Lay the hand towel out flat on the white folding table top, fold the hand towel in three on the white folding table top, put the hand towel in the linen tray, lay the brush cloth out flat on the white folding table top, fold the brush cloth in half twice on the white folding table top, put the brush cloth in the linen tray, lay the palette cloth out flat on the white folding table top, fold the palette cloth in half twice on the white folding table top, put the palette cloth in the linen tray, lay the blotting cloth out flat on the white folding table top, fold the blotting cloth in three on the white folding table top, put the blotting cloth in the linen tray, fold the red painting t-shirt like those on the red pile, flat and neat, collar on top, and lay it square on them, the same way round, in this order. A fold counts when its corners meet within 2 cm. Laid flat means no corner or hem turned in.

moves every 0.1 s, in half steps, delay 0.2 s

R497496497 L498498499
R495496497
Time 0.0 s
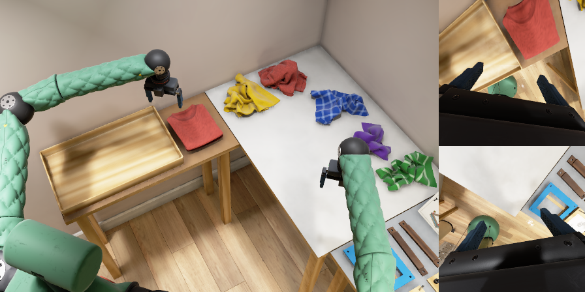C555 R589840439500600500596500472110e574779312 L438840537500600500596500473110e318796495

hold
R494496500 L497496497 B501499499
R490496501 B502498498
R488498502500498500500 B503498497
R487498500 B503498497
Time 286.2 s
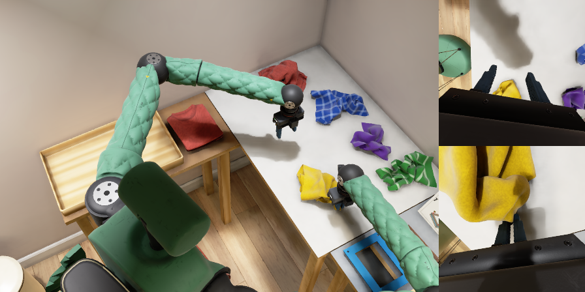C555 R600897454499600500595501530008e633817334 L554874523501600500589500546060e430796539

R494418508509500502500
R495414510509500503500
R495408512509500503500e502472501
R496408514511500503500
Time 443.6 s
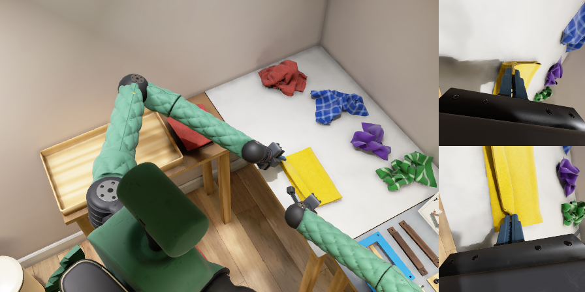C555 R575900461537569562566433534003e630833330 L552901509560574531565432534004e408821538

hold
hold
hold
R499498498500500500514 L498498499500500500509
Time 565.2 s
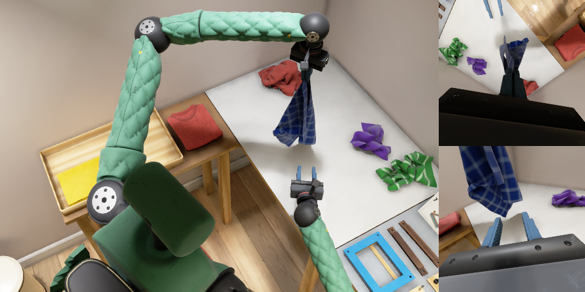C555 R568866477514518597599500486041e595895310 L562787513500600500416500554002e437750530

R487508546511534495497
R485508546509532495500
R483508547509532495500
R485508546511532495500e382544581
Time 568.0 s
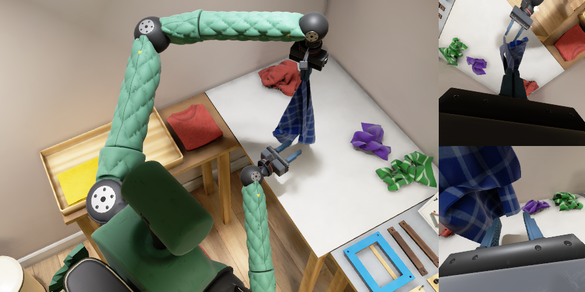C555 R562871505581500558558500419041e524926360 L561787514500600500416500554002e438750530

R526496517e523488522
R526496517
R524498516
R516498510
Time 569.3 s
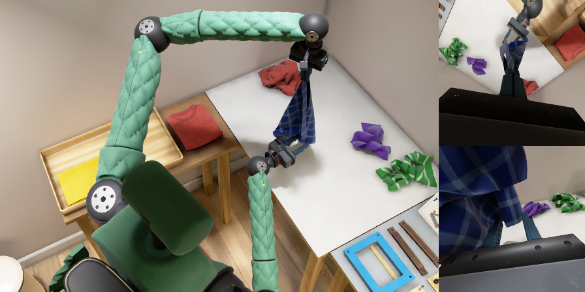C555 R570871512583501555555500417040e527923367 L561787514500600500416500554002e438750530

hold
hold
hold
R501496498500500500492
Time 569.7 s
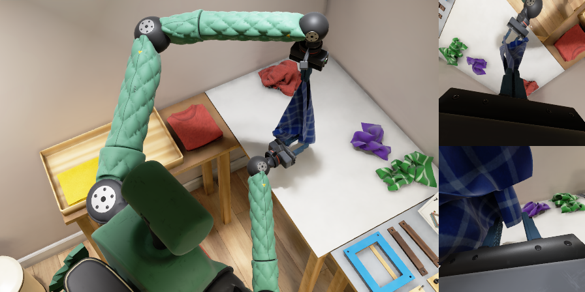C555 R570871512583501555555500417040e527923367 L561787514500600500416500554002e438750530

R503494497500500500484
R503494497
R503494497502500499492
R503496495
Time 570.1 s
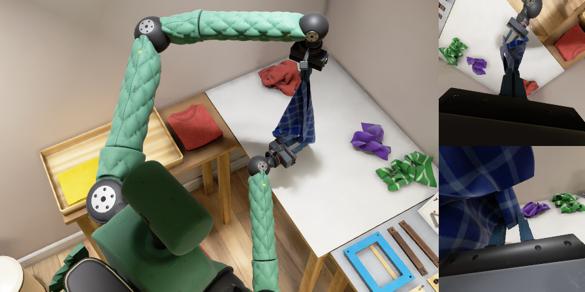C555 R571870512583501555555500417024e527923367 L561787514500600500416500554002e438750530

R503496495500500500492
R503496497
R505494496500500500495
hold
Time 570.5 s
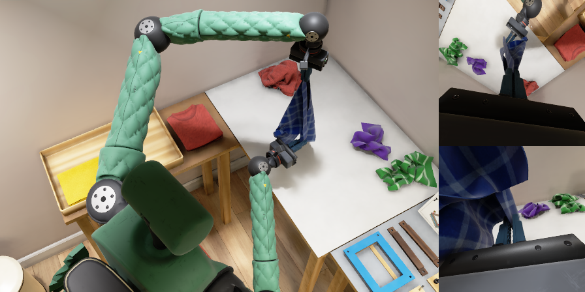C555 R571870511583500555555500417006e527923367 L561787514500600500416500554002e438750530

R503494497
hold
hold
hold
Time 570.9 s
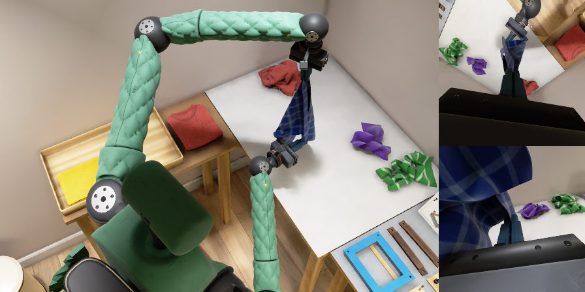C555 R572870511583500555555500417002e528923367 L561787514500600500416500554002e438750530

hold
hold
hold
hold
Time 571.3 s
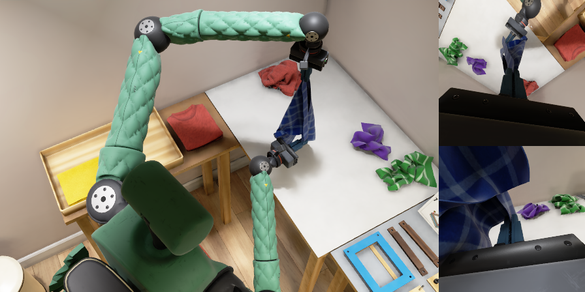C555 R572870511583500555555500417002e528923367 L561787514500600500416500554002e438750530

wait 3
R501494481498488501500 L499498498501510502500
R502490464496474501500 L499500498500522500500
R506490457495468504500e568504434 L501500496502528499500
R506488458495468504500 L499500498502530499500
R505486461497468503500 L498500501500530500500
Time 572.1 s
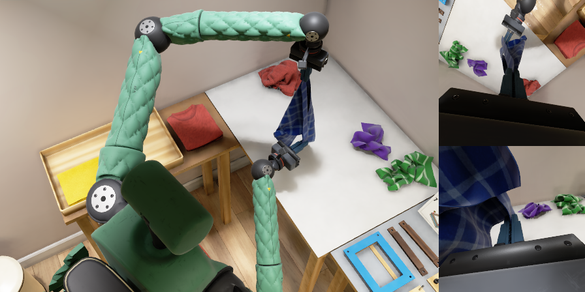C555 R572869508578502562562499422002e532924361 L561787514499600500420500560002e438751530

R503486461497466503500 L497502503500530500500e507512502
R502486460495466504500 L496500501500528500500
R504486457495466504500 L496500501500528500500
R504488459495468504500 L498500499500530500500
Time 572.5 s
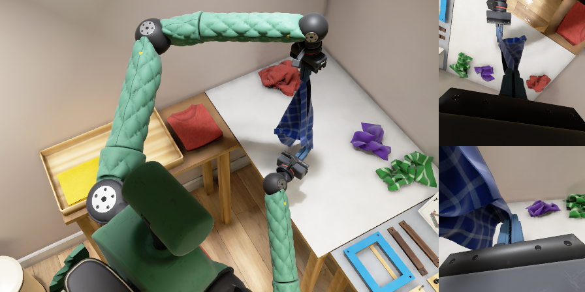C555 R573867500561506579579499439002e547923346 L561788515499600500435499576002e437752530

R504490459495468504500e611448431 L498500499500530500500
R504488459495466504500 L498500501500528500500
R505486461495466504500 L498502501500528500500
R509484462492468502500 L498504501500530500500
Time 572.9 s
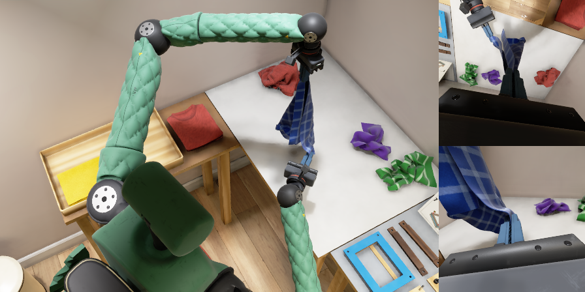C555 R574865492541511590591499459002e568916331 L561788515500600500453499588002e437754531

R511482466492468500500 L498504501500528500500
R515482468489468499500 L499504504500528500500
R520480469485470498500 L498506507502528499500
R522476470485470498500 L498508507502530499500
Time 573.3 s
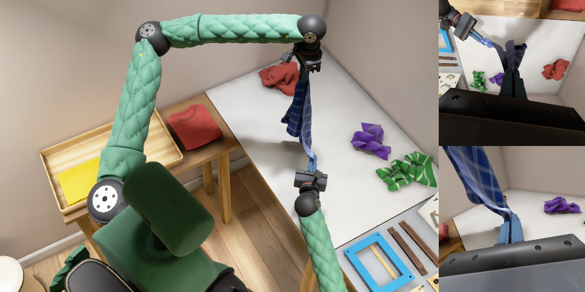C555 R575862484519516597598499481002e591900317 L560790516500600500473500596002e437756532

R521476473485470498500 L497508505500530500500
R523476472485470498500 L495508506500528500500
R523476472482470497500 L494508508500528500500
R523476472482470497500e569360479 L496508507500530500500e509512502
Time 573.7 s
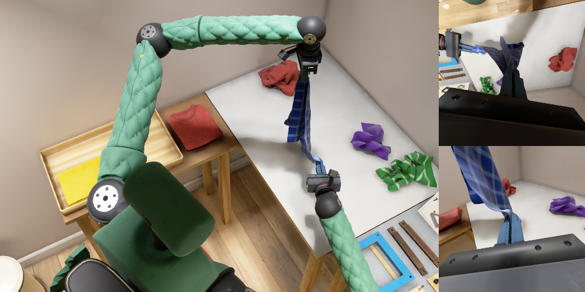C555 R580858478498525597600497502002e612875307 L561792518500600501494499600002e437759533

R523476472485470498500e550384485 L496508507500530500500
R523476472485470498500 L496508507500528500500
R523476472485470498500 L497508509500528500500
R524474476484470496500 L499508511499530498500
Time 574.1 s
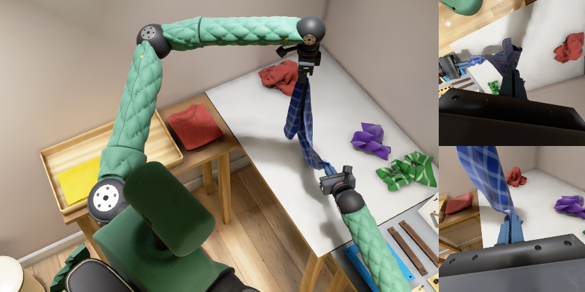C555 R585854472479536591597497523002e626848301 L561794519500600501516499599002e436760533

R523472480482472497500 L502512512499530498500
R527464486477482494500 L509514516500528500500
R533460490474492489500 L514516519500530500500
R535458492473498485500 L518518520500530500500
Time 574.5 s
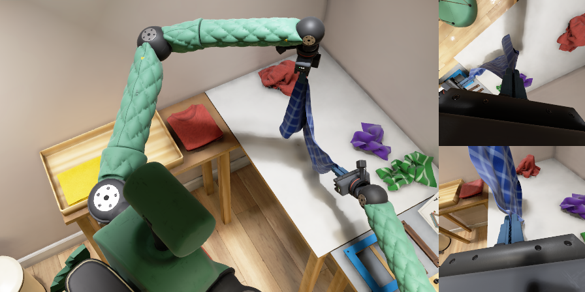C555 R590850467462546580590499543002e631833299 L561797521500600501536499593002e436763534

R539454492470500484500 L521520523500530500500
R538454495470500484500 L521518523500530500500
R539452497470500484500 L522518525500530500500
R535452498470500484500 L522518525499530498500
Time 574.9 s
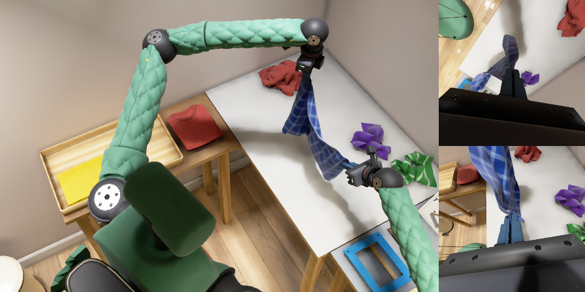C555 R598841465464564568589500546002e634823304 L566801526500600501556500583002e441767534

R535452498470500484500 L522520525501530498500
R534458500470500484500 L522520525499528498500
R536464502470500484500e507454565 L523520522498524499500
R533470507470500484500 L523522522494518495500
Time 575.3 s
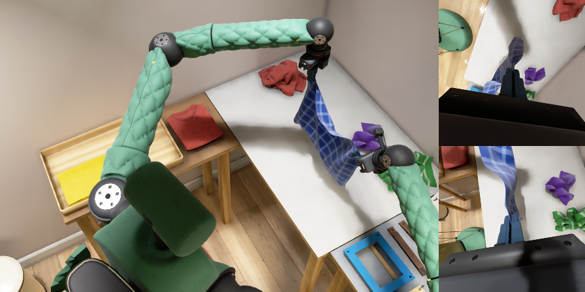C555 R607832465472581552589501546002e637814313 L571806531501600500573499568002e445770534

R530472510472500483500 L523522520494512493500
R524476511472500483500 L521524521492510494500
R524476511470500484500 L523522520491510492500
R525480513470500484500 L522520518491510492500
